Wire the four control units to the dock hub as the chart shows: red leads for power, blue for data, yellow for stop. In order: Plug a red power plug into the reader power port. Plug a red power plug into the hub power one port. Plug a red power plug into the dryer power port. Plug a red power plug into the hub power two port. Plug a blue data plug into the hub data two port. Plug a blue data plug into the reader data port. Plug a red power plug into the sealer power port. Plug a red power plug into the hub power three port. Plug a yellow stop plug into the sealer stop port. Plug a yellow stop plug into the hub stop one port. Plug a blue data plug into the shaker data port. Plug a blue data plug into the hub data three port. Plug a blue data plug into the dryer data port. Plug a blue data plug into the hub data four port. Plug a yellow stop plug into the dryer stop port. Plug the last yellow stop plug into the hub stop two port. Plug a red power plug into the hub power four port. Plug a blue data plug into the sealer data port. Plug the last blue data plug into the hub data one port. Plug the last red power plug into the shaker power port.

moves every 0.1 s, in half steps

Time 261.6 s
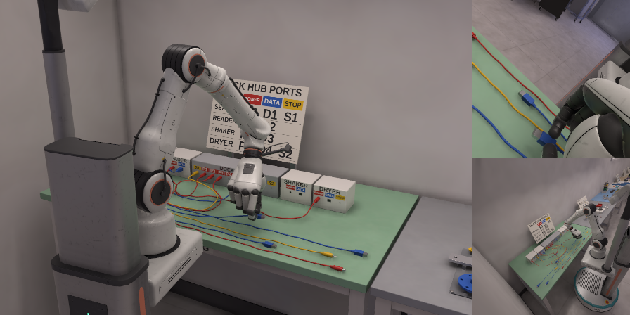C520 R514694635505600500476501403001t525551654i526582657m509564589r486561580l469559573e463564609

R511456512497464493500
R514460514498462492500
R520468516498462492500
R526480522500464493500
R533490530500464493500
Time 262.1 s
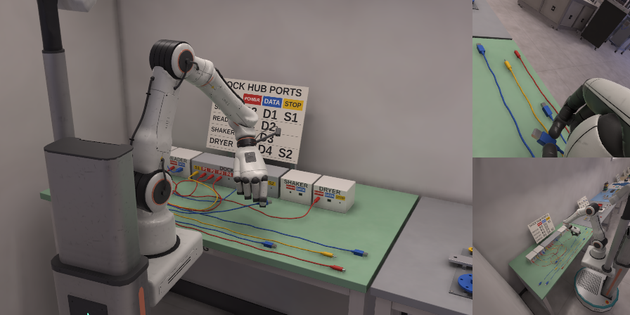C520 R520685640511599502511500401001t525551654i526582657m509564589r486561580l469559573e456560604

R536496532500464493500
R538498533502464494500
R538500533503464492500
R538500533503464492500
R538504530504462493500
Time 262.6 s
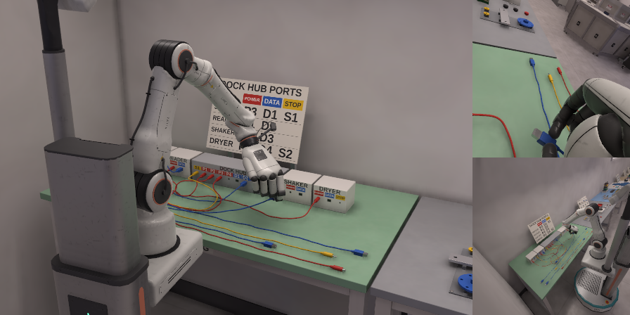C520 R531685650515599507545500410001t525551654i526582657m509564589r486561580l469559573e455561605

R534510525504462493500
R529514522506464492500
R524520518507464493500
R524522518507464493500
R523524516506464494500
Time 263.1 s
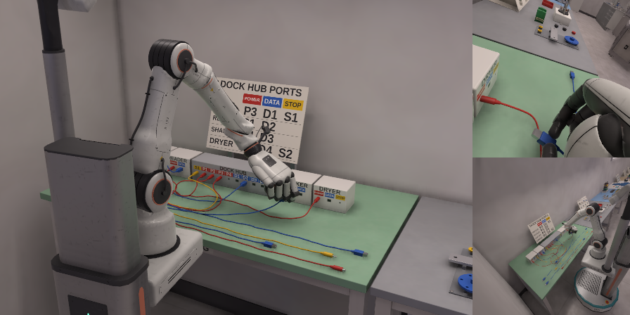C520 R538691656516597516573500431001t525551654i526582657m509564589r486561580l469559573e455560604

R522522515506466494500
R520520513506468494500
R515516510505474496500
R508512506505484496500
R506506502504492498500
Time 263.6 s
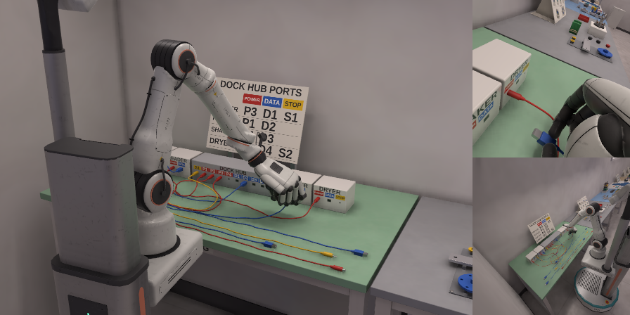C520 R543696660514596523587499451001t525551654i526582657m509564589r486561580l469559573e457560603

hold
hold
hold
hold
hold
R503500507496498502500
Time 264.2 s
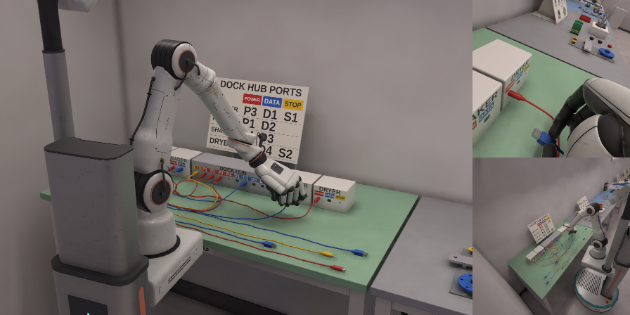C520 R543696660514596523587500451001t525551654i526582657m509564589r486561580l469559573e457560603

R510502517491498506500
R519506532484498513500
R524508543476496518500
R526508547476496518500
R524506543480496515500
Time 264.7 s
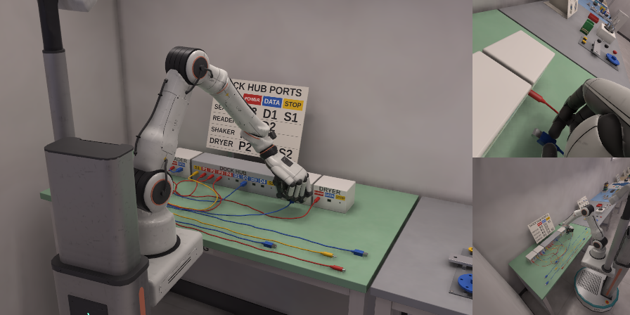C520 R548698669500600506588503453001t525551654i526582657m509564589r486561580l469559573e465566613

R518504534489498509500
R514502526
R511500519500498500500
R509498516
R507496514
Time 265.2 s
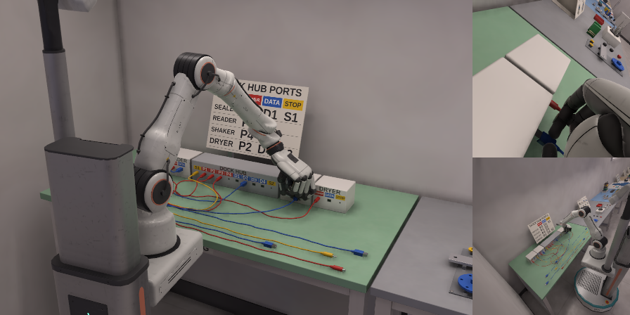C520 R551698676497600502589504454001t525551654i526582657m509564589r486561580l469559573e469572620

R507498512
R507498512501502498500
R507498512
R505498513500504500500
R506496516502506501500
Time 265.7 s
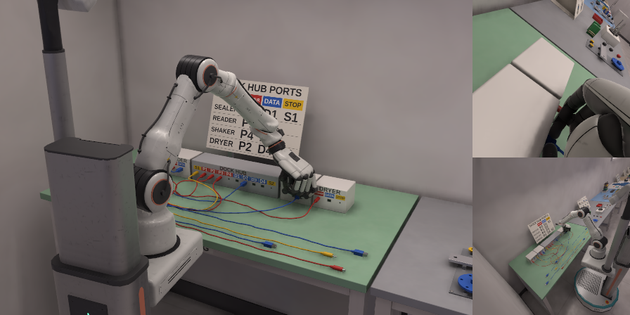C520 R553699679497600502587504452001t525551654i526582657m509564589r486561580l469559573e471574622

R506498516500506500500
R508496517501504498500
R506498516
R506496516500500500500
R503498509500500500500
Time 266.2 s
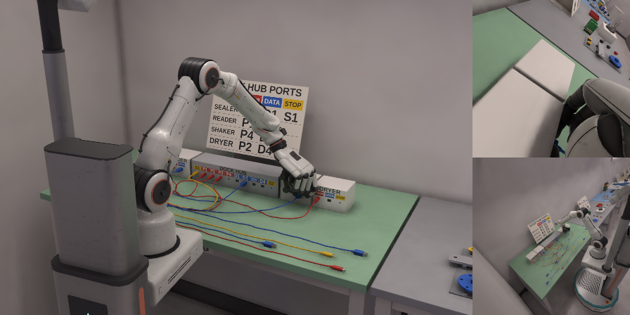C520 R554698681497600502586504449001t522551654i525583657m509564589r486561580l469559573e472576624

hold
hold
R499498504
R499498502
R498498496
R496498495
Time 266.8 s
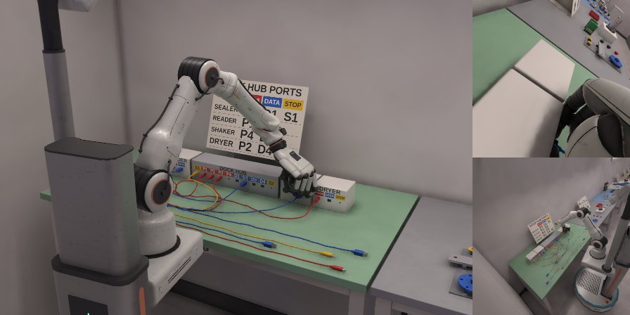C520 R554698681498600503586504449001t522551654i525583657m509564589r486561580l469559573e472575624

R496500495
hold
hold
Rt502512494i502488494
Rt499500500i500499500
Rt500499500i500501500
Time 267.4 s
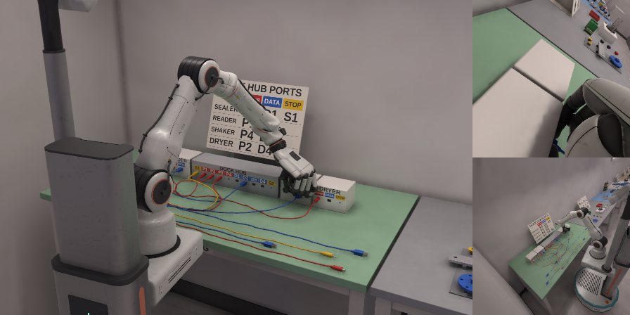C520 R554698680497600503586504449001t523551654i525583657m509564589r486561580l469559573e472575624

Rt500498500i500502500
Rt500498500i500502500
Rt500497500i500503500
Rt500496500i500503500
Rt500498500m500499503r500499502l500499502
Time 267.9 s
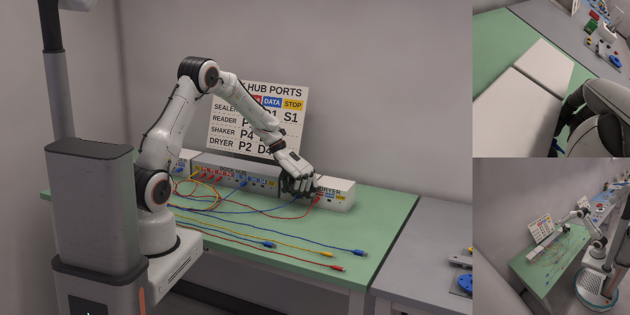C520 R554699680497600503586504449008t523546654i525587657m509564589r486561580l469559573e472575623

Rt501499500m500499508l501497504
Rm500499508r500498508l501496505
R498498496m500500509r500498506l501498507
R496496492t501500500m500499507l501499504
R493496488m500499506r500500503l501499503
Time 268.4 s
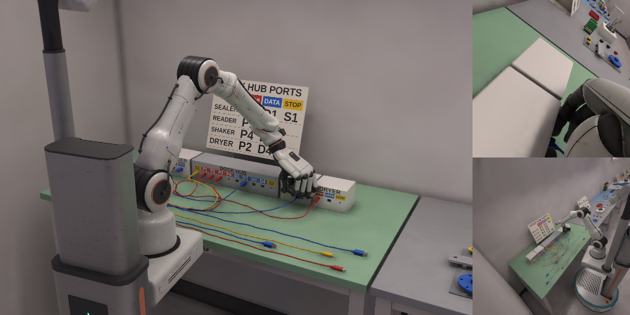C520 R553698679497600503586504449008t524546654i525588657m509562603r486558588l470555580e471575623

R489496481r500500503l501500503
R483488472r500500503
R479476464r500500503l500500502
R469466460m499500501r500500503l500500502
R458458462499496502500r500499502
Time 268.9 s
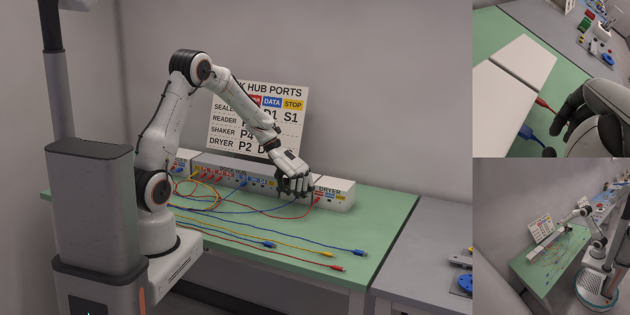C520 R547693671498600503586504449008t524546654i525588657m509562605r486558593l470555584e467569616

R442460475499490502500m500500501
R423470492497484501500
R410482509497478501500
R398490523499472502500
R392496528499470502500
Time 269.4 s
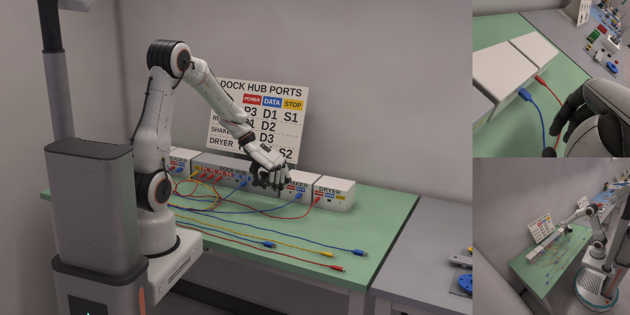C520 R524687672498600502594503467008t524546654i525588657m509562606r486557593l470555585e453560606

R392496531499470502500
R392496531499470502500
R392496531501470503500
R391496530501470503500
R392496531501468503500
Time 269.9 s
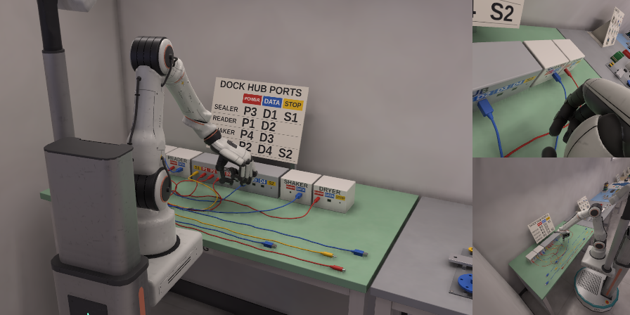C520 R498686680499600500600501492008t524546654i525588657m509562606r486557593l470555585e443557600

R391498533501468503500
R391498533501470503500
R392496531501470503500
R392496531499468504500
R392496531499468504500
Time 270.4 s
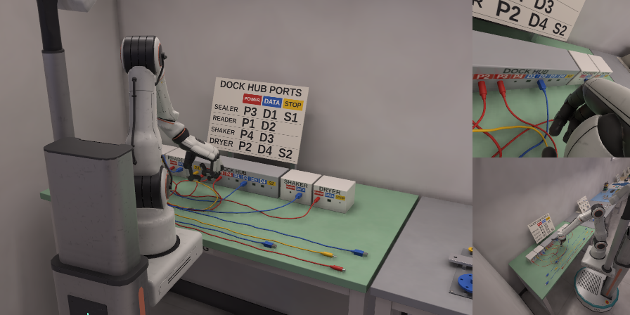C520 R466686689500600499597500523008t524546654i525588657m509562606r486557593l470555585e437556597

R392496531501470503500
R391496533501470503500
R391496533501468503500
R391496533499468504500
R392498531499470504500
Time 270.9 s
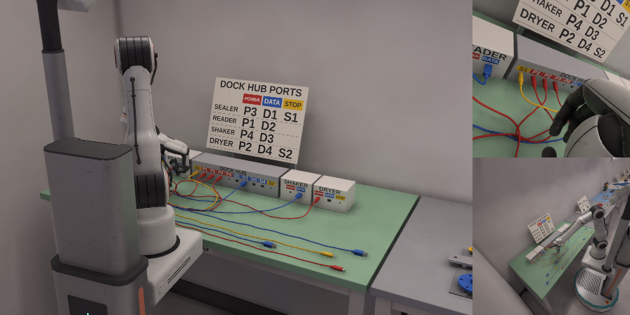C520 R436685698500600499587500550008t524546654i525588657m509562606r486557593l470555585e432557598

R394496532502470504500
R392496531502468504500
R392496531501468503500
R391496533501468503500
R391496533501468503500
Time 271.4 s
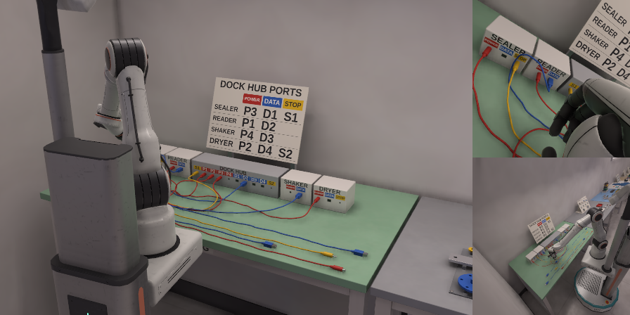C520 R407684707501600500569500572008t524546654i525588657m509562606r486557593l470555585e425559603

R392496531501470503500
R393494530501470503500
R395494531501468503500
R406494528502470504500
R416494525502472504500
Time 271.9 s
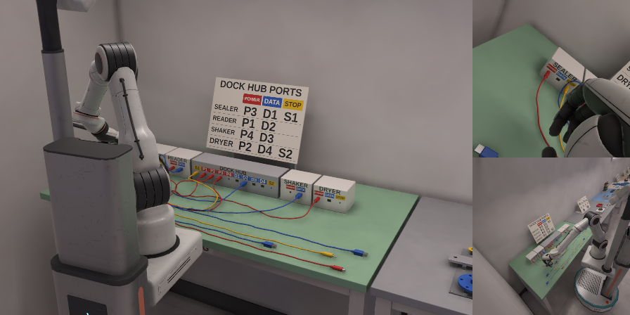C520 R380683715501600500547500588008t524546654i525588657m509562606r486557593l470555585e417562610

R434492519501478503500
R455494513501486503500
R477496506502492504500
R492498502
hold
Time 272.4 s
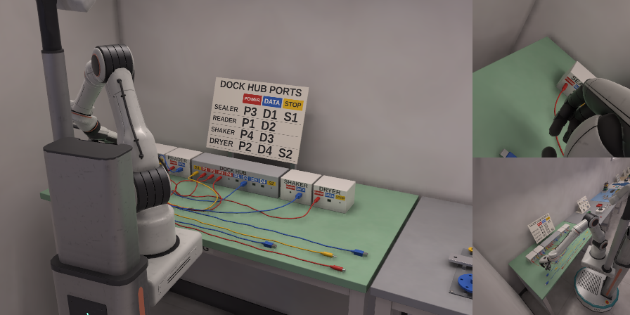C520 R371682717500600500538500593008t524546654i525588657m509562606r486557593l470555585e414564611

hold
R503498499500500500500
hold
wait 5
R502504497
R499510497500502500500
